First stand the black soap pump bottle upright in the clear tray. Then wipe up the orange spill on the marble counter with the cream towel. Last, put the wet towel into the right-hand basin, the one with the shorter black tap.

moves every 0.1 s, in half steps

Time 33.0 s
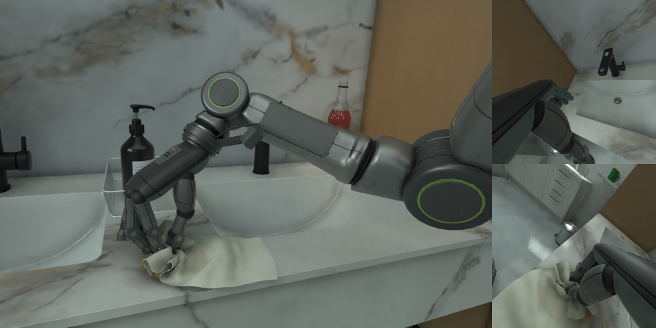C515 R472561355501600497414500449000t517546648i526560650m505560648r485557645l467605630e568526348 L410467321500600500591500459114t518513647i525376648m505376649r485375645l467377622e463476262

R504500415
R474500419
R457498432
R460498455
hold
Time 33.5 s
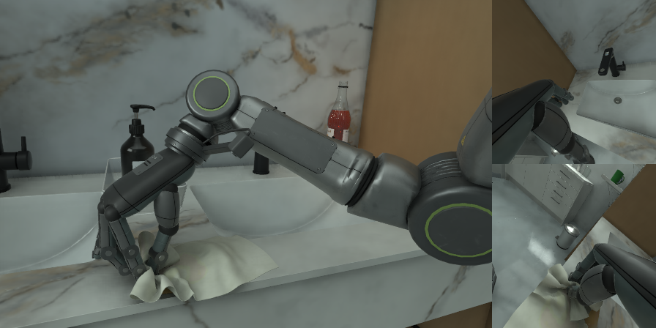C515 R467561342502600497414500450000t517546648i526560650m505560648r485557645l467605630e564531336 L409467321500600500591500459114t518513647i525376648m505376649r485375645l467377622e463476262

hold
hold
hold
hold
R486500514
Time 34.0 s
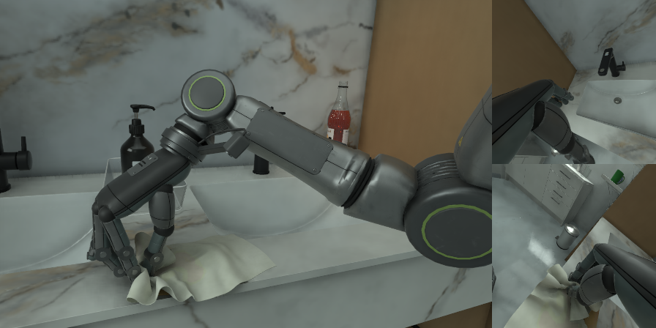C515 R467561341502600497414500449000t517546648i526560650m505560648r485557645l467605630e562531335 L409467321500600500591500459114t518513647i525376648m505376649r485375645l467377622e463476262

R476500534
R491500553
R518500562
R550500560
R571500548
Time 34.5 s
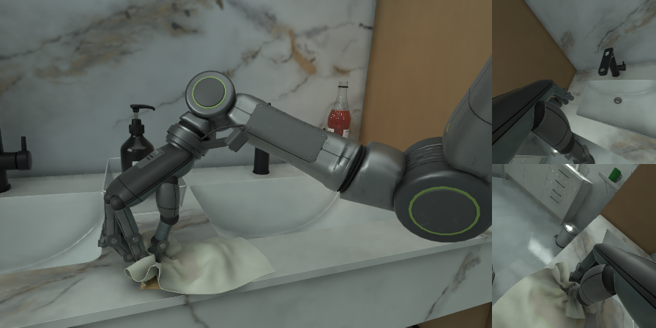C515 R468561351502600497414500449000t517546648i526560650m505560648r485557645l467605630e563528343 L409467321500600500591500459114t518513647i525376648m505376649r485375645l467377622e463476262

R585500530
R587498510
R576500481
R558502457
R514504450
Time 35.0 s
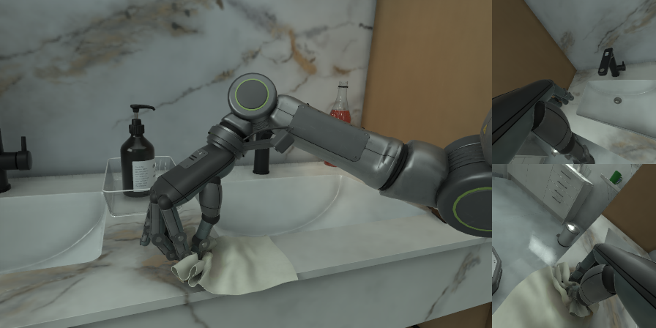C515 R482561351501600497414499449000t517546648i526560650m505560648r485557645l467605630e578527346 L409467321500600500591500459114t518513647i525376648m505376649r485375645l467377622e463476262

R471504459
R439502484
R428500509
R437500540
R456500560
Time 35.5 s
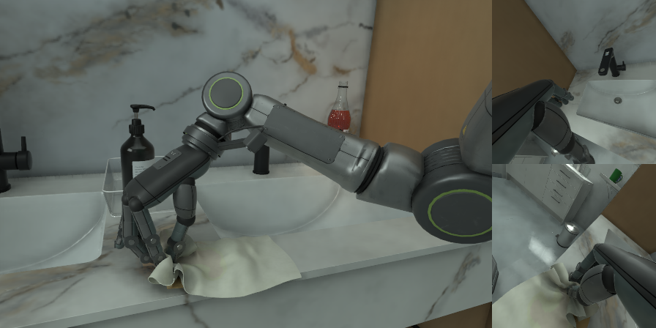C515 R472561351502600497414500449000t517546648i526560650m505560648r485557645l467605630e569529344 L409467321500600500591500459114t518513647i525376648m505376649r485375645l467377622e463476262

R487502574
R517502576
R545502554
R559502520
R545500477
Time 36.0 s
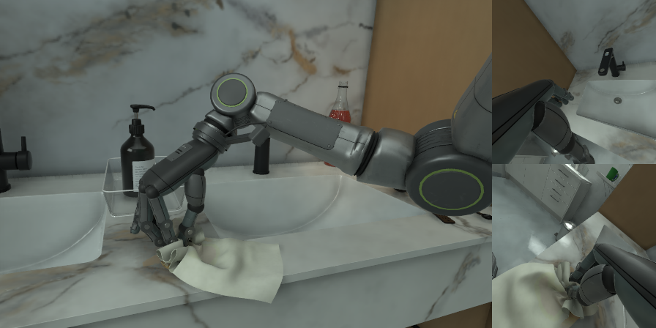C515 R475561362501600497414500449000t517546648i526560650m505560648r485557645l467605630e572524354 L409467321500600500591500459114t518513647i525376648m505376649r485375645l467377622e463476262

R521500443
R486500427
R456502428
R431502442
R418502458
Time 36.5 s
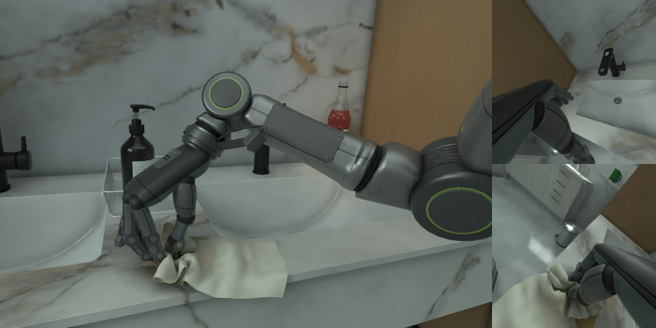C515 R471561351502600497414500450000t517546648i526560650m505560648r485557645l467605630e569528345 L409467320500600500591500459114t518513647i525376648m505376649r485375645l467377622e463476262

R415500483
R424500507
R461498528
R505498539
R547496534
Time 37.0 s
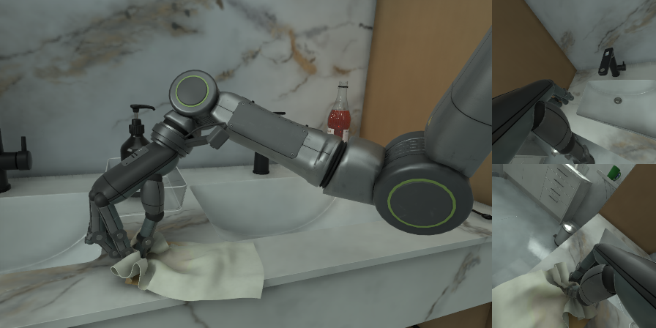C515 R461561353502600497414500449000t517546648i526560650m505560648r485557645l467605630e557527345 L409467321500600500591500459114t518513647i525376648m505376649r485375645l467377622e463476262

R575496517
R586496496
R589498478
R591498487
R592498507
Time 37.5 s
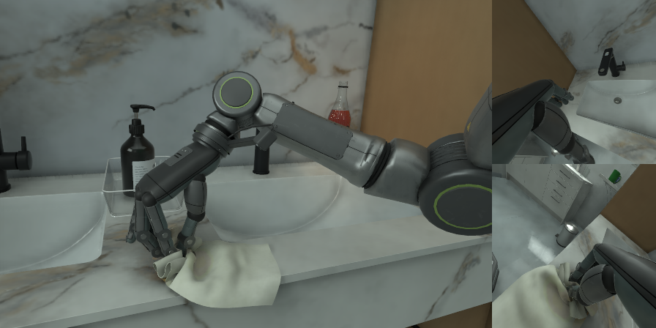C515 R477560353501600497414500450000t517546648i526560650m505560648r485557645l467605630e573527347 L409467321500600500591500459114t518513647i525376648m505376649r485375645l467377622e463476262

R593490531
R592480549
R590456566
R589434577
R584418587
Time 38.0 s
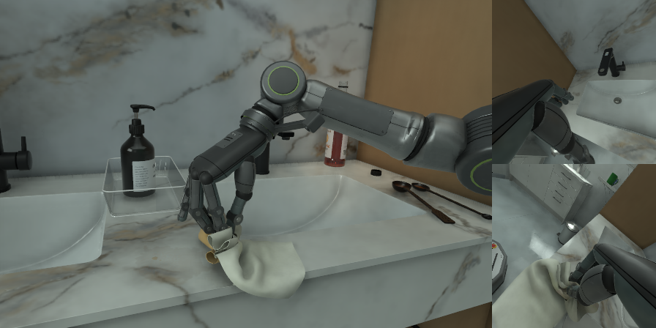C515 R495554365501600497414500449000t517546648i526560650m505560648r485557645l467605630e592518360 L409467321500600500591500459114t518513647i525376648m505376649r485375645l467377622e463476262

R579408591
R576404590
R574402587
R573406583
R568412576
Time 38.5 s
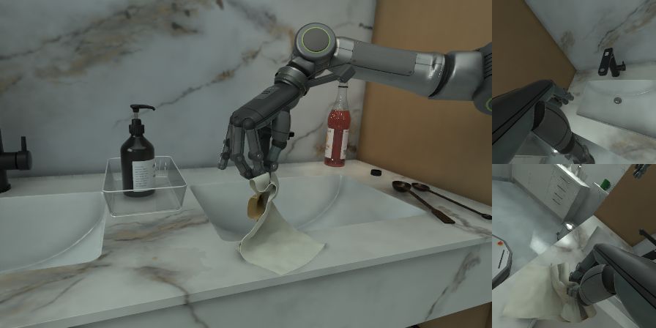C515 R509536383501600497414500449000t517546648i526560650m505560648r485557645l467605630e609491383 L409467321500600500591500459114t518513647i525376648m505376649r485375645l467377622e463476262

R557424562
R543440548
R528462529
hold
hold
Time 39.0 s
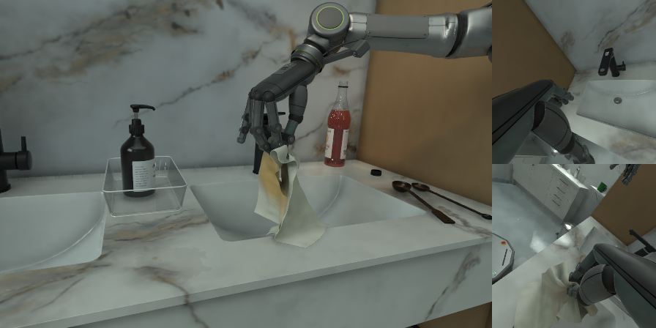C515 R516527391501600497414500449000t517546648i526560650m505560648r485557645l467605630e617471391 L409467321500600500591500459114t518513647i525376648m505376649r485375645l467377622e463476262

hold
hold
hold
hold
hold
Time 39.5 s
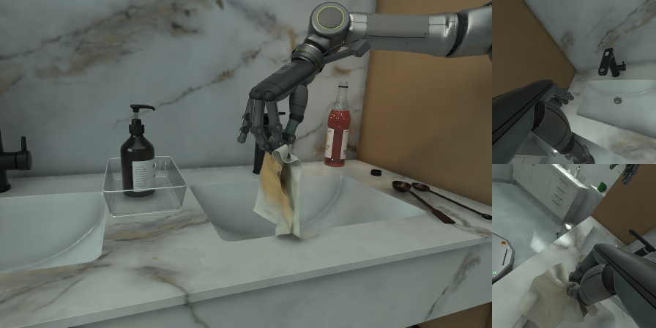C515 R516527391502600497414500449000t517546648i526560650m505560648r485557645l467605630e618470391 L409467321500600500591500459114t518513647i525376648m505376649r485375645l467377622e463476262

hold
hold
hold
hold
hold
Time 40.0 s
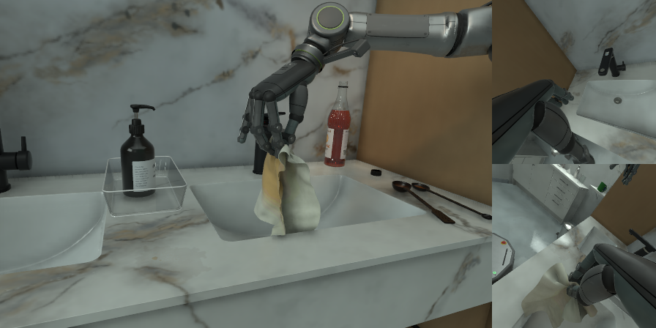C515 R516527391502600497414500449000t517546648i526560650m505560648r485557645l467605630e618470391 L409467321500600500591500459114t518513647i525376648m505376649r485375645l467377622e463476262

hold
hold
hold
hold
hold
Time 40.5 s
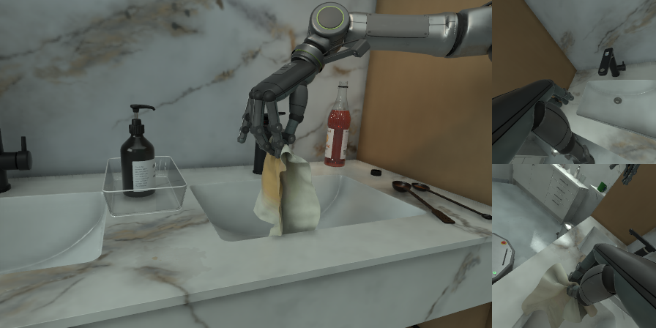C515 R516527391502600497414500449000t517546648i526560650m505560648r485557645l467605630e618470391 L409467321500600500591500459114t518513647i525376648m505376649r485375645l467377622e463476262

hold
hold
R499498496
R484506487
R467516475
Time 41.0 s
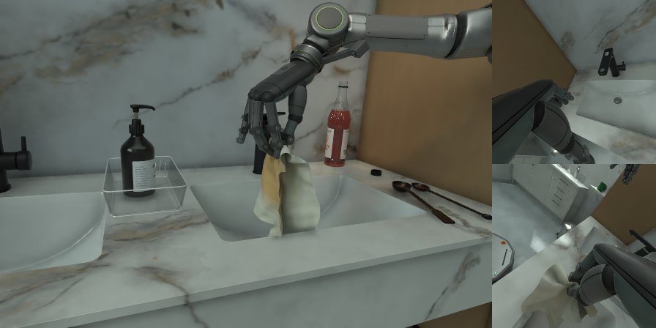C515 R515528390501600497414500450000t517546648i526560650m505560648r485557645l467605630e617471391 L409467321500600500591500459114t518513647i525376648m505376649r485375645l467377622e463476262

R447530458
R434538445
R428546437
R428550435
R426552439
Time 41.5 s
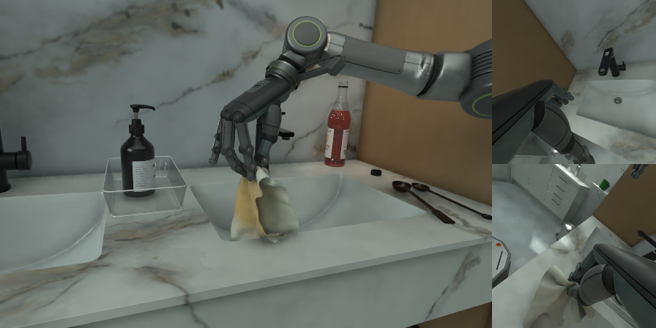C515 R502536380502600497414500449000t517546648i526560650m505560648r485557645l467605630e605493383 L409467321500600500591500459114t518513647i525376648m505376649r485375645l467377622e463476262

R425552440
R420552441
R417554440
R417556440
R420558441
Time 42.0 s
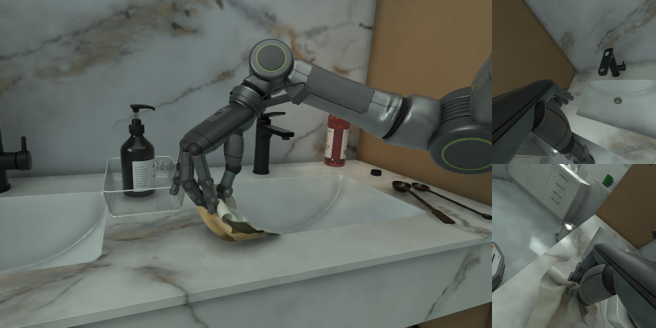C515 R487548369502600497414500449000t517546648i526560650m505560648r485557645l467605630e587513369 L409467321500600500591500459114t518513647i525376648m505376649r485375645l467377622e463476262

R422556439
R422554439
R418548438
R416542439
R415530447
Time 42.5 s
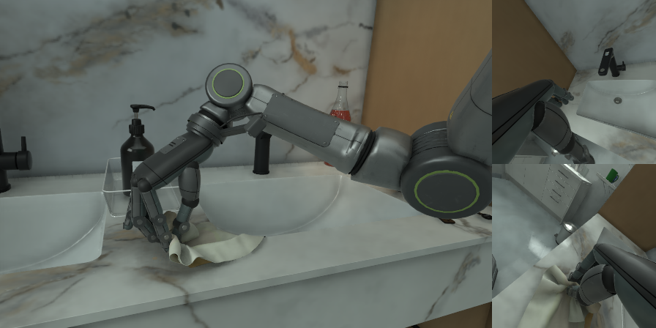C515 R471558358502600497414500449000t517546648i526560650m505560648r485557645l467605630e569524353 L409467321500600500591500459114t518513647i525376648m505376649r485375645l467377622e463476262

R419518459
R437510481
R463506498
R509504508
R545500505
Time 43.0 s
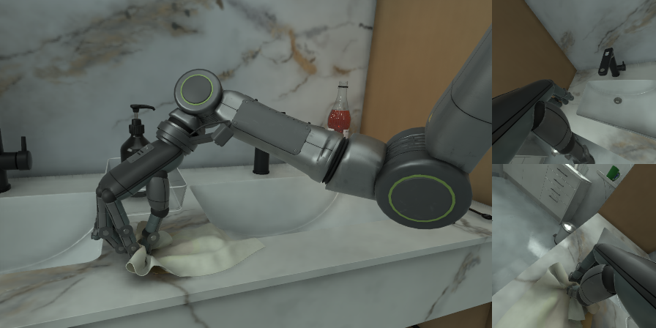C515 R463560355502600497414500449000t517546648i526560650m505560648r485557645l467605630e558526347 L409467321500600500591500459114t518513647i525376648m505376649r485375645l467377622e463476262

R566500486
R561500467
R523500464
R481500476
R470500511
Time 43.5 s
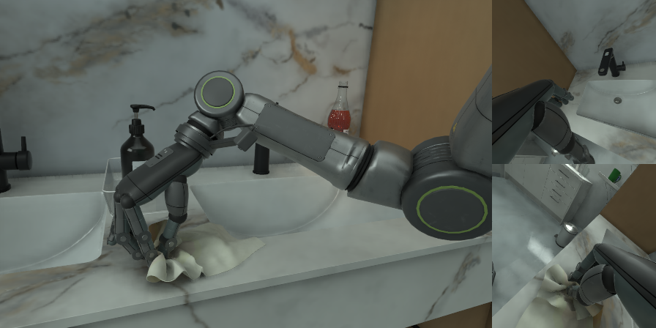C515 R468561351501600497414500450000t517546648i526560650m505560648r485557645l467605630e566528344 L410467320500600500591500459114t518513647i525376648m505376649r485375645l467377622e463476262

R482500542
R518500555
R548502548
R572502530
R586502516
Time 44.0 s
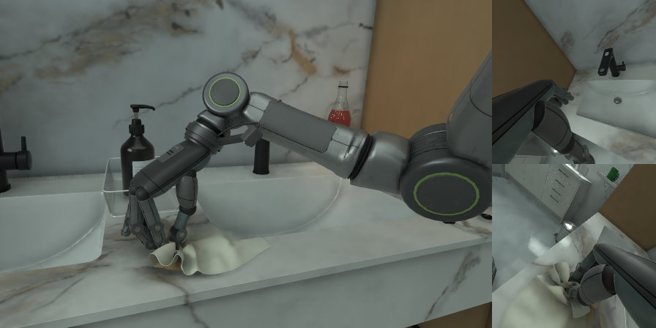C515 R473561360501600497414500449000t517546648i526560650m505560648r485557645l467605630e569525352 L410467321500600500591500459114t518513647i525376648m505376649r485375645l467377622e463476262

R595492517
R602476529
R602452549
R598430566
R591414573
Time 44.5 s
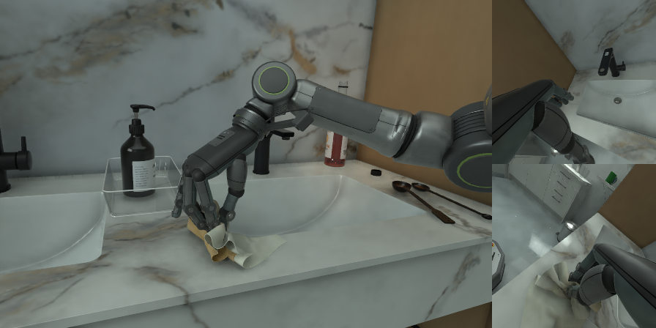C515 R492554369501600497414500450000t517546648i526560650m505560648r485557645l467605630e589518362 L409467321500600500591500459114t518513647i525376648m505376649r485375645l467377622e463476262

R589406575
R590402572
R589400570
R585404566
R578412561
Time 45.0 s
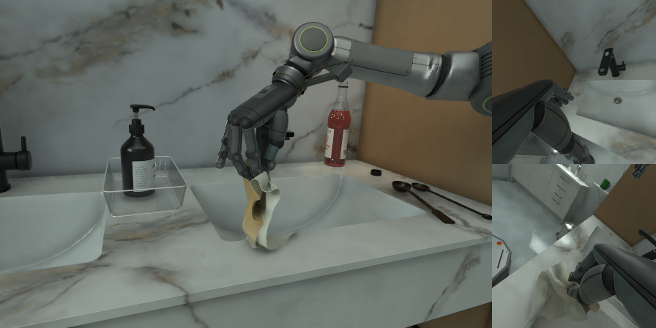C515 R508536383501600497414500449000t517546648i526560650m505560648r485557645l467605630e608492383 L409467321500600500591500459114t518513647i525376648m505376649r485375645l467377622e463476262

R562428553
R546442543
R527462527
hold
hold
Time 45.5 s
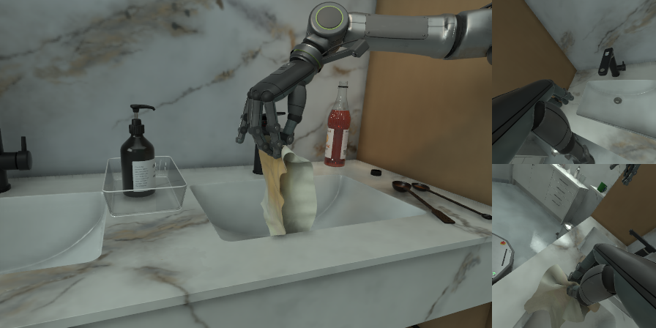C515 R515527390501600497414500449000t517546648i526560650m505560648r485557645l467605630e617472391 L409467321500600500591500459114t518513647i525376648m505376649r485375645l467377622e463476262

R504496499
hold
hold
hold
hold
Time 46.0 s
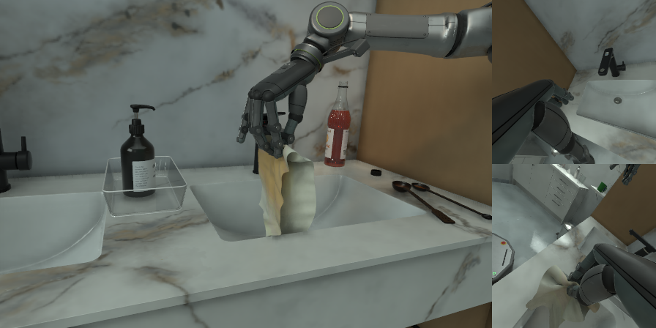C515 R515527390501600497414500449000t517546648i526560650m505560648r485557645l467605630e617471391 L409467321500600500591500459114t518513647i525376648m505376649r485375645l467377622e463476262

hold
hold
hold
hold
hold
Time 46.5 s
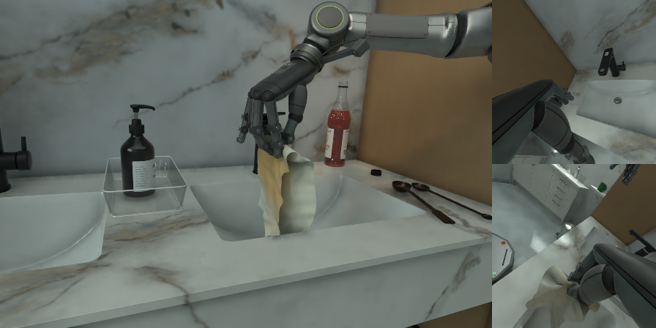C515 R515527390502600497414500449000t517546648i526560650m505560648r485557645l467605630e617471391 L409467321500600500591500459114t518513647i525376648m505376649r485375645l467377622e463476262

hold
hold
hold
R510498515
R518500536
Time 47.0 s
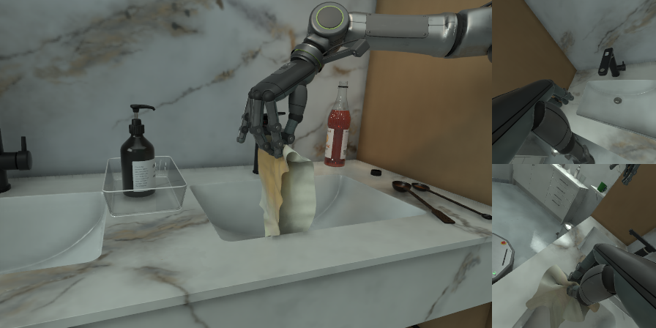C515 R516527392502600497414500449000t517546648i526560650m505560648r485557645l467605630e617471391 L409467321500600500591500459114t518513647i525376648m505376649r485375645l467377622e463476262

R529500566
R537504586
R542516605
R547536611
R546566597
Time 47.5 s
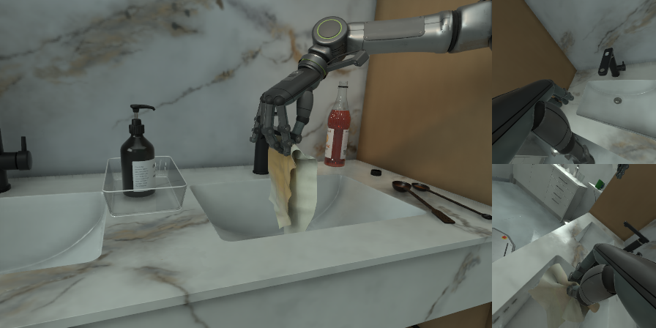C515 R523531410501600497414499449000t517546648i526560650m505560648r485557645l467605630e618466393 L409467321500600500591500459114t518513647i525376648m505376649r485375645l467377622e463476262

R541594572
R533620542
R527636522
R520640510
R518638504
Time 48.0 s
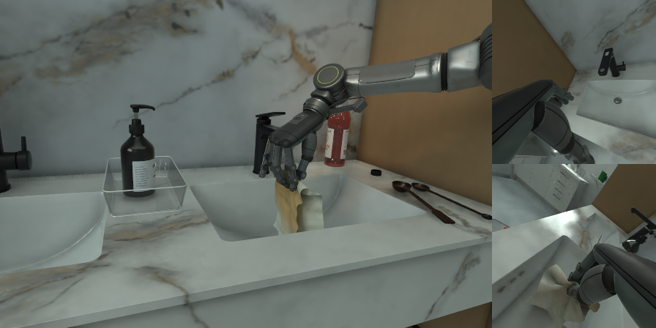C515 R529555418501600496414499450000t517546648i526560650m505560648r485557645l467605630e614481388 L409467321500600500591500459114t518513647i525376648m505376649r485375645l467377622e463476262

R515634503
R515630503
R514626502
R514620499
R514602499
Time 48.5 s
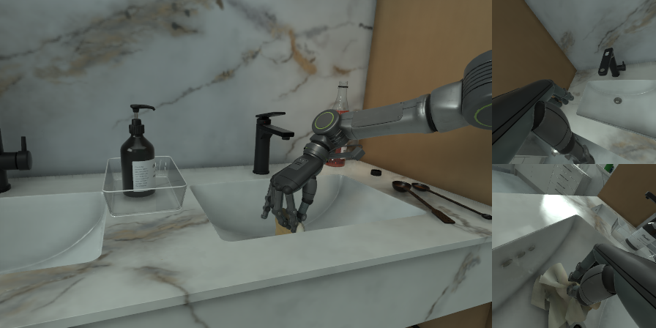C515 R531580419501600496414499449000t517546648i526560650m505560648r485557645l467605630e604497380 L409467321500600500591500459114t518513647i525376648m505376649r485375645l467377622e463476262

R516584498
R513564500
R511550501
R508530501
R506514501
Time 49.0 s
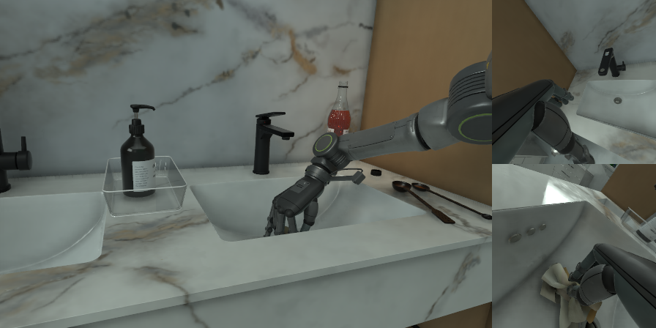C515 R533592420501600497414499449000t517546648i526560650m505560648r485557645l467605630e597502378 L409467321500600500591500459114t518513647i525376648m505376649r485375645l467377622e463476262

hold
hold
hold
hold
Rt506536482r500501500
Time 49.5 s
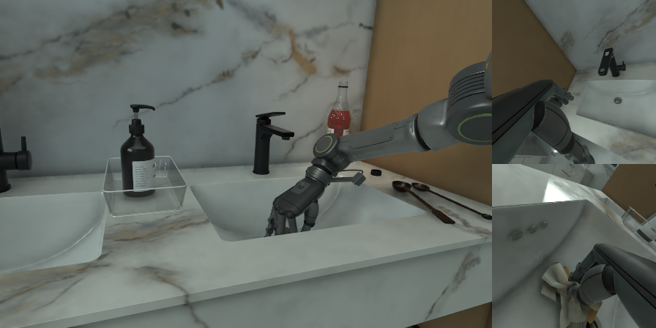C515 R534592420502600497414500449000t517546648i526560650m505560648r485557645l467605630e597503377 L409467321500600500591500459114t518513647i525376648m505376649r485375645l467377622e463476262

Rt504521491i499493497m500502499r499509501l500499500
Rt502490500i500518502m500521502r497525502l501497500
Rt501467501i500536500m500536502r499541502l500498500
Rt501460501i499533499m500530500r499530500l500502499
Rt500473500i499519498m500516499r502519498l500500499
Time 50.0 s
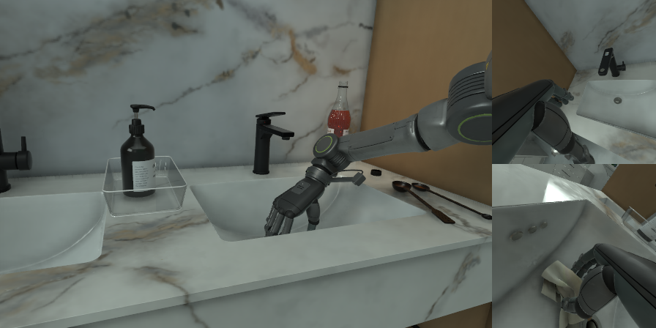C515 R534592420502600497414500449061t518515648i525594650m505594649r483596647l466604630e597503377 L409467321500600500591500459114t518513647i525376648m505376649r485375645l467377622e463476262

Rt500491499i499509499m500508499r501507498l501500500
Rt500499500r502503499l501498500
Ri500503500m500503500r501501499
hold
R500494497
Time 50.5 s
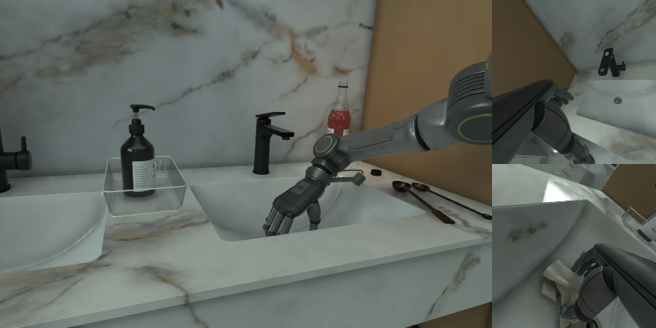C515 R534592420502600497414500449070t518512648i525600649m505600649r485600645l467602630e597503377 L409467321500600500591500459114t518513647i525376648m505376649r485375645l467377622e463476262

R498476497
R495454494
R489420489
R486392483
R484366480
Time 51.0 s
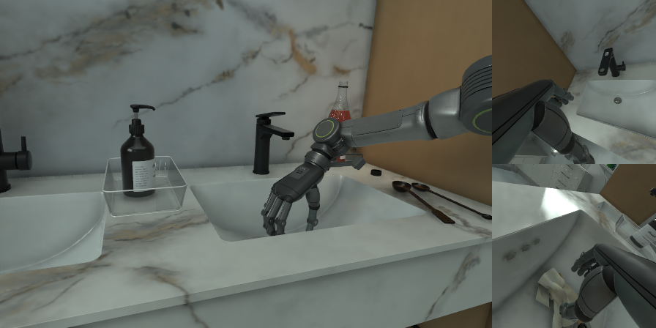C515 R532580419502600498414500449070t518512648i525600649m505600649r485600645l467602630e603499379 L409467321500600500591500459114t518513647i525376648m505376649r485375645l467377622e463476262

R487354474
R488350469
R489352460
R493356449
R497362441
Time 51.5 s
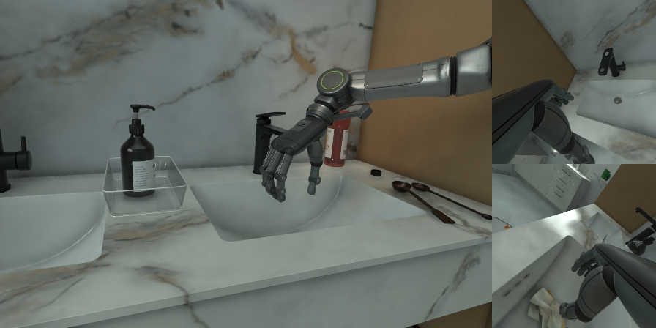C515 R529552413502600498414501450070t518512648i525600649m505600649r485600645l467602630e617483385 L409467321500600500591500459114t518513647i525376648m505376649r485375645l467377622e463476262

R499366434
R498368433
R498372436
R497380441
R497400451
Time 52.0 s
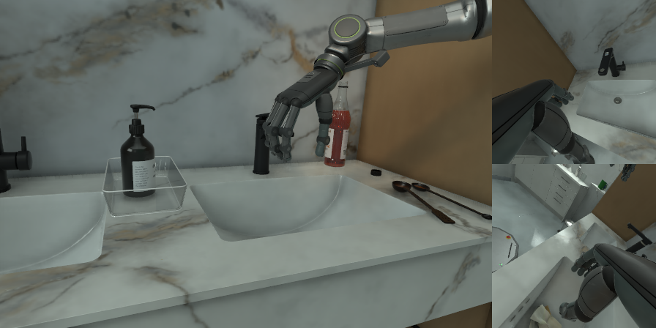C515 R529528401502600498414500449070t518512648i525600649m505600649r485600645l467602630e626458392 L409467321500600500591500459114t518513647i525376648m505376649r485375645l467377622e463476262

R500422462
R501450476
hold
hold
R502494496
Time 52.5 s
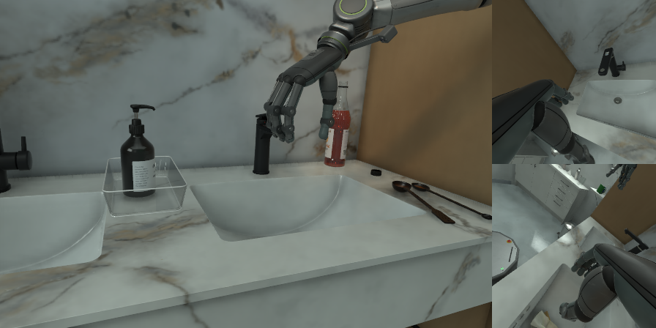C515 R529520397502600497414500449070t518512648i525600649m505600649r485600645l467602630e627443395 L409467321500600500591500459114t518513647i525376648m505376649r485375645l467377622e463476262

hold
hold
hold
hold
hold
